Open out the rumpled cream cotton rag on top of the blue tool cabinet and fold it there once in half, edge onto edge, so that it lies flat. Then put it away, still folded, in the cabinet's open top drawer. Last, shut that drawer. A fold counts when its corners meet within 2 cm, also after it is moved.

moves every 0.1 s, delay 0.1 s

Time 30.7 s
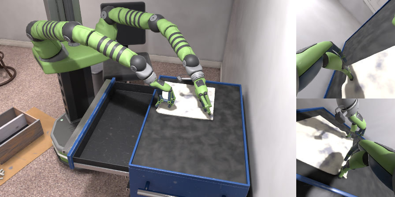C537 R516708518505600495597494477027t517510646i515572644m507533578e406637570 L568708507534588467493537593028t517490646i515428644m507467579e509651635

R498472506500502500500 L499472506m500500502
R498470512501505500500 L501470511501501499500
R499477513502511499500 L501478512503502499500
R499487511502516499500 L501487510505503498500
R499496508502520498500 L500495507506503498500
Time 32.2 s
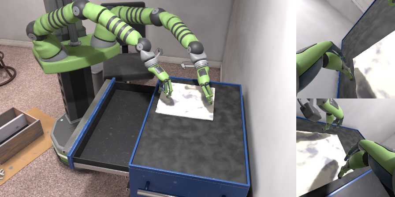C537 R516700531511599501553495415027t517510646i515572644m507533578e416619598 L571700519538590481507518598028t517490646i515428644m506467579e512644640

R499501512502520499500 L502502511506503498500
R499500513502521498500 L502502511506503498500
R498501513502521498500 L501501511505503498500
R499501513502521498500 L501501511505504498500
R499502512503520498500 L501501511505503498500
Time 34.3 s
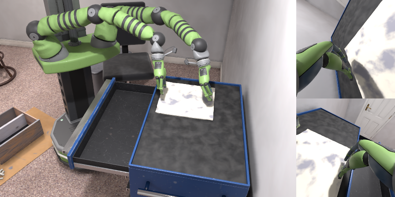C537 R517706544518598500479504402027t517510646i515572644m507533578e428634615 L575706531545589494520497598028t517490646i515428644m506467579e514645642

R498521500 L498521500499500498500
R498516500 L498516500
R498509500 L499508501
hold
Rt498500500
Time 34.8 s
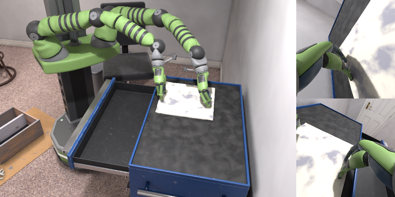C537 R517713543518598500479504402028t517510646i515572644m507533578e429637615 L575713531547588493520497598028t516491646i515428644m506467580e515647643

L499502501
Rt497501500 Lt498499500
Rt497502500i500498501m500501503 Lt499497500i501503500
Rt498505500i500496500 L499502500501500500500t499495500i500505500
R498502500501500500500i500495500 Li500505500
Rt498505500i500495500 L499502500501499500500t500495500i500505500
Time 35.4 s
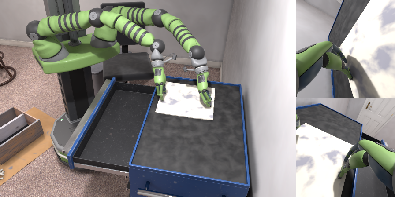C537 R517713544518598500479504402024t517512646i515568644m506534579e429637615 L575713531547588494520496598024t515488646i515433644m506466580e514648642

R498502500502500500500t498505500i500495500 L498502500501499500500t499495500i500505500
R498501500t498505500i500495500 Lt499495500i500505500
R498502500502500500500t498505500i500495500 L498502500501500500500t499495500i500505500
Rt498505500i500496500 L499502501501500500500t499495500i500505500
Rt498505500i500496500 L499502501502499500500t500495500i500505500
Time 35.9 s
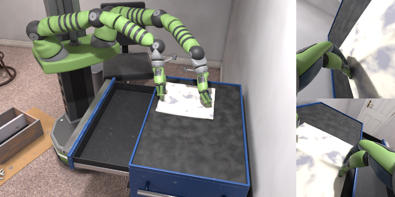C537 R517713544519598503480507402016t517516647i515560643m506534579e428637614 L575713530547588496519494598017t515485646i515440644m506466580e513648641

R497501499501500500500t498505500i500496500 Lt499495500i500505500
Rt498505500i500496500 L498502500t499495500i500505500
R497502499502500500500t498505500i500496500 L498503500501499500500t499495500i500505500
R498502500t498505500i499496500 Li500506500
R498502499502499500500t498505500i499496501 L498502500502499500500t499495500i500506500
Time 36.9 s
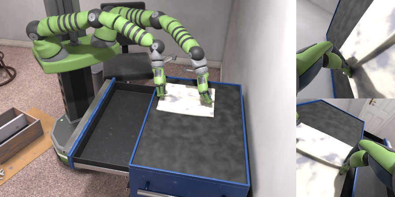C537 R517713543519598506480510402004t516521647i515547644m506535579e428637612 L576713530548588500517491598007t516483647i515456644m506465580e511649638

Rt499505500i500495500 L499502501t500484501i502512494m500501499
Ri500495500 Lt501470499i505522486m500500496
R498502500500500500500 Lt502459497i506528482
Rt498502500i500497499 Lm501500496
Rt499517500i503485492m500499499 Lm501500496
R498499501498500501500t500531498i505474484m500500496 L498499500497500502500
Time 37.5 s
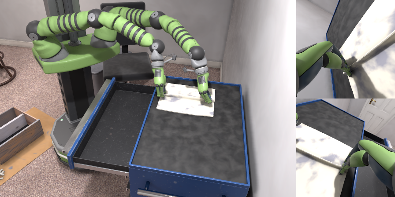C537 R518713543519598507480510402002t516522647i515542644m506535579e428637611 L576713531548588500517490598002t516479647i516460642m507464577e511649638

R498494501496500503500t501540495i507468478 L498495500494501504500m500500496
R498488500492501504500m500500496 L499488501490501508500
R498482500489501505500t501539495m501500496 L500482502487502511500m500500496
R499477501487500505500i507468479 L500477502485502513500m500500496
R498477501486499505500m500500496 L500476502485502513500
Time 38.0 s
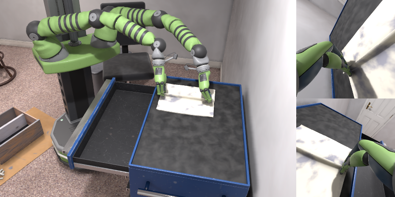C537 R517709543515599497479500402000t516524647i515542644m506536576e429638616 L576710530539591489519504598002t515478648i516460642m506463575e516649644

R498479500486499505500m500500496 L500477500485501513500m500500496
R498480499486499505500 L500478499484501513500
R498480498486499505500m500500496 L499479498484500513500m501500496
R498480498486499504500 L500479498484500513500
R498480497486498504500m500500496 L499480498484499512500t502463495m500500496
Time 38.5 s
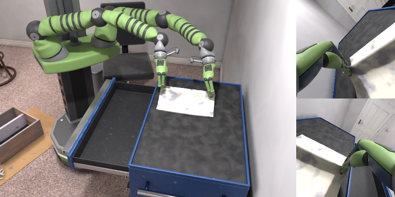C537 R517700541507597476482478404000t516524647i515542644m506537574e430639623 L575700528520592467517530594002t515478648i516459642m507463572e521653651

R497480496485498505500 L499480497484499512500
R497478493484499505500m500500496 L498477494483500510500
R496475491482500505500i507467478 L496474491482501508500t502462496i506529481
R496474489481501505500m500500496 L495474489481501506500
R495475488481500504500 L496474488481500505500
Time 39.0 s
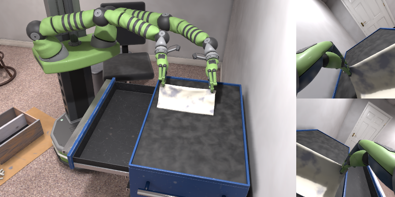C537 R516691537501589454486455412000t516525647i515542644m506537571e432642629 L574690524506583444510555583002t515478647i516459643m506462571e523660655

R495477489482500504500t501538495 L496478488483500504500
R495481489485500503500m501500497 L495481488485500503500
R496486491488500503500t501538495 L496486491489499502500
R497490494491500502500i507466478 L497490494492499501500
R497494497t501538495m500499497
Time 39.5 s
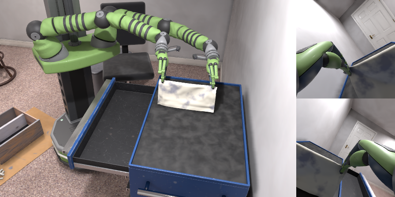C537 R515682531496576435489435425000t516525647i515543644m507538570e433646631 L573681518502569427506573569002t515477647i516459643m506462571e523667654

L498497500497500500500
hold
hold
hold
hold
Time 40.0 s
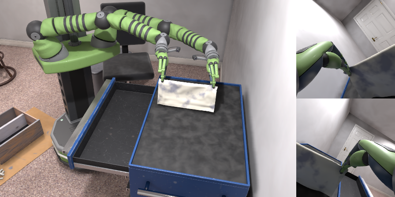C537 R515680530496574432489432427000t516525647i515543644m507537569e433647632 L573681517502566425506575566002t515477647i516459643m506462571e523668655

hold
hold
hold
hold
hold
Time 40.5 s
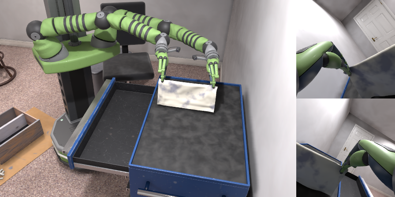C537 R515680530496574432489432427000t516525647i515543644m507537569e433647632 L573681517502566425506575566002t515477647i516459643m506462571e523668654

hold
hold
hold
hold
hold
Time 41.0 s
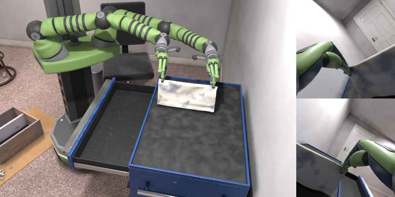C537 R515681530496574432489432427000t516525647i515543644m507537569e433647632 L573681517502566425506575566002t515477647i516459643m506462571e523668654

hold
hold
hold
hold
hold
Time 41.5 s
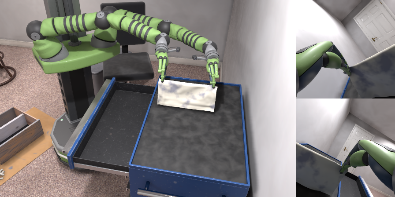C537 R515680530496574432489432427000t516525647i515543644m507537569e433647632 L573681517502566425506575566002t515477647i516459643m506462571e523668654

R500505507500501500500 L499504507501502500500
R502511515 L501510515501504501500
R504520525 L505519525502506501500
R505524532501500500500 L507524531502507502500
R505528535 L507528535503507502500
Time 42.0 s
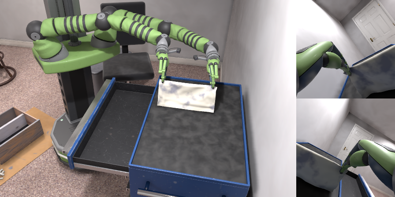C537 R516686537495574433489433427000t516525647i515543644m507537569e434650635 L574686524497568426509574567002t515477647i516459643m506462571e525671658

R505530536503500499500 L507529536504507502500
R506530536506499498500 L507529536507506501500
R506529535509499498500 L507527535510505500500
R505526534511499497500 L506525534513504499500
R505523531513500497500 L505522532515504498500
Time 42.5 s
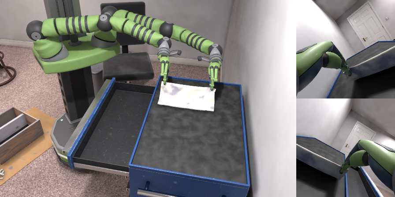C537 R520699552497579438488438422000t516525647i515543644m507537569e434654641 L577699539490574433513568573002t515477647i516459643m506462571e528673666

R504519527516500496500 L504519528517503497500m501500497e502487504
R503515523518500496500 L504514523519501496500e501482499
R502512520518500496500 L503511520519500496500e500483496
R502510518516500496500 L502508518518500496500m500501497e499482494
R502507515513500497500 L501507514514500497500
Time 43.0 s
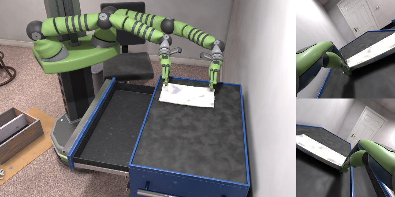C537 R522708565502592461485461409000t516525647i515542644m507537569e433649640 L580708552493590457518544588002t515477647i516459643m507462570e529667668

R501505511510500498500 L501505511510500497500
L500502506506500498500
R498500503
hold
hold
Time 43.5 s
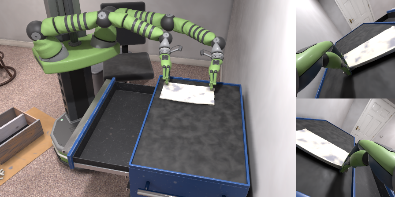C537 R523710568504595469484470406000t516525647i515542644m507537569e433647639 L581710555495594466519534592002t515477647i516459643m506462570e528663667

hold
R498499500
hold
R498500499
L497499500
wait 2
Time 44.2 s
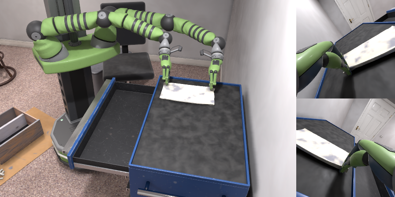C537 R523710568504595469484470406000t516525647i515542644m507537569e433647639 L581710555495594466519534592002t515477647i516459643m506462570e528664667

hold
Ri507467478 Li506529481
Rt500528498i504478486m500498500 Lt502472498i504519488m500502500
Rt499510500i501500496m500496506 Lt501489500i501498497m500504506
Rt499497500i500517500m500498506 Lt500500499i499483501m500502506
Rt498494499i499516499m500498509 Lt500502499i499482501m500505508
Rt498492499i500515500 Lt499505499i499483501m500503507
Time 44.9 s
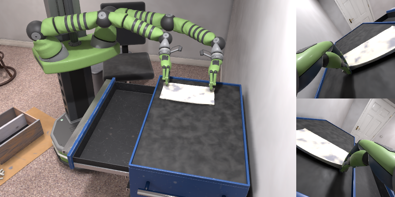C537 R523710568504595469485470406007t517524647i515556644m506535574e433647639 L581710555495594466519534592008t516477647i515444643m506465575e528663667

Rt498497500i500505500m500498505 Lt499502500i500494501
Rm500500503
R498498500i500498500m500500503 L499497500t499500500i500502500
R498492501504500500500 L499491501504499499500i500502500
R499486502508500500500 L498485502508499498500
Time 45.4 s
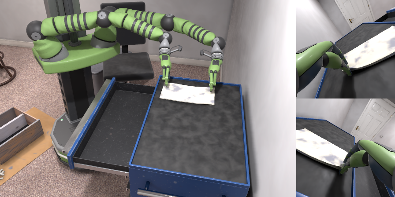C537 R523710568504595470485471406011t516521647i515561644m506533578e433647639 L581710555495594467519533592012t516479647i515438644m506467578e528663666

R499480505513499499500 L498479505513498496500i500501500
R500480508516498498500 L499479509516498494500
R501486514518497497500 L501486514518497493500
R502496517518498497500 L502496517518497493500
R501511514514498498500 L501511514514498495500
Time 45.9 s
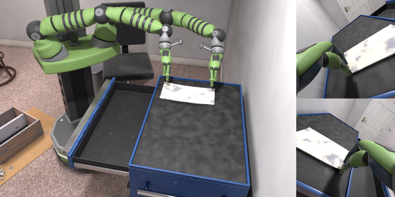C537 R524704573507599492487493401011t516521647i515561644m506533578e431638632 L582704560504599489518510598011t516479647i515439644m506467578e526651662

R500522508510499499500 L500522509510499497500
R499524504 L498525504
R498519501503500500500 L498520502503500499500
R498510501
R498502500 L498502501
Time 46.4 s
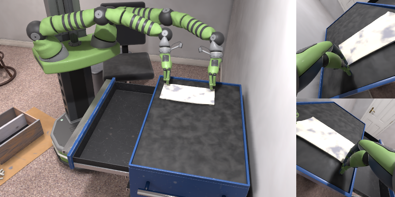C537 R525713576507600502487503401011t516521647i515561643m506533578e431640630 L583712563507600499517500599011t516479647i515439644m506467578e525653660

R498493499 L498493499
R498485497500500499500 L498486498499500499500
R497478494 L497478494499499499500
R495475491 L495475491498499498500
R495479490 L495477490498499498500
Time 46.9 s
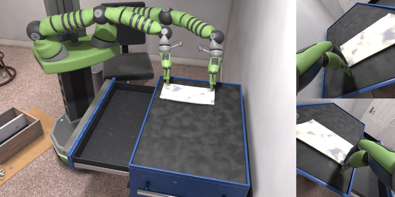C537 R525707574508600502488503401011t516521647i515561643m506533578e430637629 L583707561508600498516501599011t516479647i515439644m506467578e524650659

R495484490 L495484491
R497491495 L497490495
hold
R498498500 L498498500500500499500
hold
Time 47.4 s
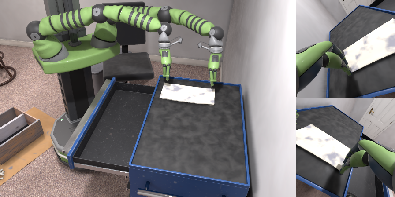C537 R524703572508600502488503401011t516521647i515561643m506533578e430636627 L582703558509600497516502599011t516479647i515439644m506467578e523648658

Lt499500499m500499503
R498500500500501499500t499496499i500504500m500500503 L498499501500500499500t499503499i500497500
R497506499500503497500t499491499i500508501 L497505499501502496500t499509499i500492500
R496512497500506496500t499492499 L496512497502504492500
R496519497499507495500i500504500 L496519496503504491500m500500502
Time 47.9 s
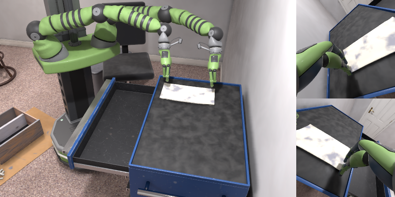C537 R524705571511599502484504401020t516516647i515567644m506533580e430635628 L582705558514599498518500598019t516483647i515433644m506466580e524648658

R496522497499506496500 L496522497502504492500
R497521499500504497500 L497520498501502495500
R498516499500502499500 L498516500
R498509500 L498509500
hold
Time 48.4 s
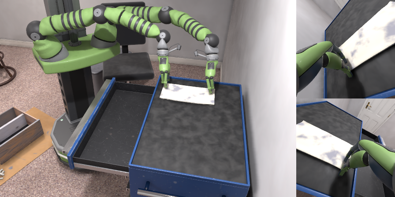C537 R523713570514599500479503402021t516515646i516568643m506533580e431638629 L582713557521598499521497598021t516485647i515432644m506467581e524649659

Rt499498500i500502501 Li500499500
hold
Ri499502501 Lt499502500m501500500
Rt499503500i499499500 Lt498497500i500502501
R498502499t499505500i500496500 L498501500t499495500i500504501
R497502498t499505500 L498501498
R497501497t499505500i500496500m501500500 L498501498t498495500i500505500
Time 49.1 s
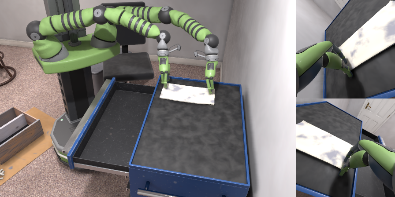C537 R523713569514599500479503402018t516517647i515566643m506533581e431638629 L581713556521598498521497598017t517482647i515434644m506466580e524649659

R498501497t499505500i500497501 L498501497t498495500i500506500
R498502497t499505500i500497501 L498502498501500500500t498495500i500505500
R498502497t499505500i500496501 L498502497t498495500i500505500
R498502497t499505500i500496501 L498502497t498496500i500505500
R498502497i499496500m500500501 L498502497t499496499i501505500
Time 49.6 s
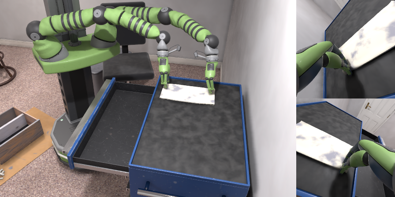C537 R523713568514599500479503402008t517523647i515559644m507534580e431638628 L581713555521598499521497598008t516476647i515441644m507466580e523650657

R497502497t498504500i500495500 L498502497t499496499i501505500
R497503497t498504500i500495500 L498502498t499495499i500504500
R497502496i500495500 L498502498t499495499i500504500
R497502496t499504499i500495500 L498502498t498495499i499504500
R497502497i500496500 L498502497t498495499i500504500
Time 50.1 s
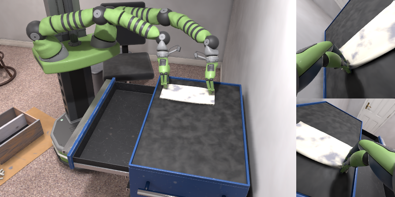C537 R523713566514599500479503402003t516525647i515552643m506534580e431638627 L581713553521598499521497598000t517471646i515447643m507466580e522651655

R498502497t499505499i500496500 L498503497t498500500i500504500
Rt498505499i500496500 Lt499487500i502510496m500501499
R498502499i500496500 Lt500472497i503521489m500500496
Rt499508500i501495498m500499500 Lt502459493i505529482
Rt500522498i503482491m500499497 Li506529483m500500496
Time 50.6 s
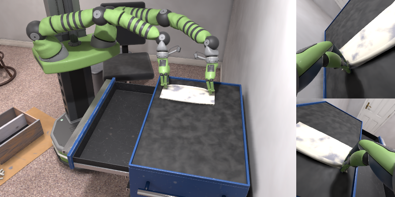C537 R523713565514599500479503402000t517528646i516548644m506534580e431639626 L581713552521598499521497598000t516470647i514451643m507465578e522652653

Rt501536495i505472484m500500496 Lt502461493m500500496
Rt501540493i504469481m500500496 Lm500500496
Rm500500496 L498502500m500500496
R497498498m500500496 L498498498499500500500
R497491495501499501500 L497491495498498500500m500500496
R496479489500498502500m501500496 L495479491495497501500
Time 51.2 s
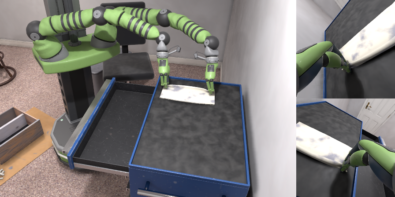C537 R523712565514599501479504402000t517530646i516548643m506536576e431638626 L581713552521598498520497598000t516469647i515451643m506464577e522651653

R494466484500497502500 L493466488494495502500
R490457480499496502500m500500496 L491456488493494503500m501500496
R486454477499494502500 L489453489494493505500
R484455475499492504500 L487454493496491507500
R483457475500489506500m500500496 L485457497499490508500
